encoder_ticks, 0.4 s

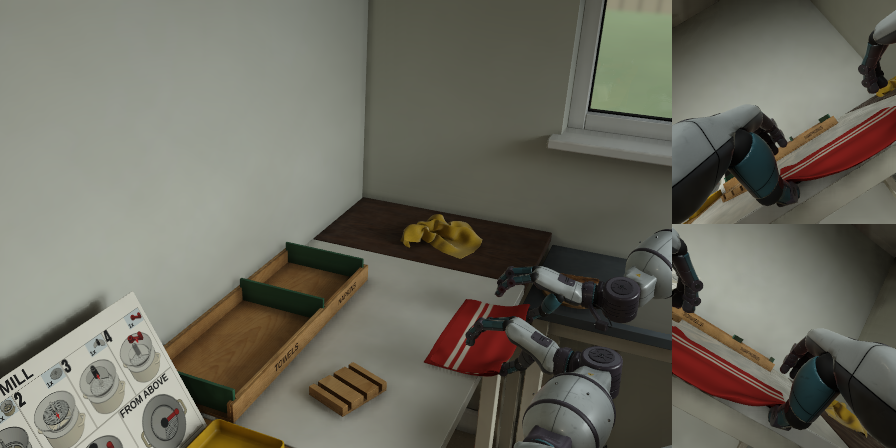R joints -41 106 57 137 -21 -59 108, 720 -257 883, 76 8 -64, 64 6 76, 60, tips 22 15 153, 30 95 155, 6 96 155. L joints 108 37 -90 134 -16 -93 88, 706 -15 882, 76 -6 -64, -64 5 -77, 63, tips 22 -15 153, 30 -100 155, 6 -96 155. Torso joints 254. Base. Camera 342 1371 1803, 43 -81 -41, -88 -48 1
1585,3253,2695,3608,1813,1374,3280,60,22,15,153,30,95,155,6,96,155,3282,2465,1022,3577,1865,992,3047,63,22,-15,153,30,-100,155,6,-96,155,254,0,0,2048

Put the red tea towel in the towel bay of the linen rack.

1578,3250,2691,3612,1801,1369,3284,46,22,22,153,30,87,155,6,88,155,3276,2464,1018,3579,1857,989,3048,49,22,-21,153,30,-92,155,6,-88,155,254,0,0,2048
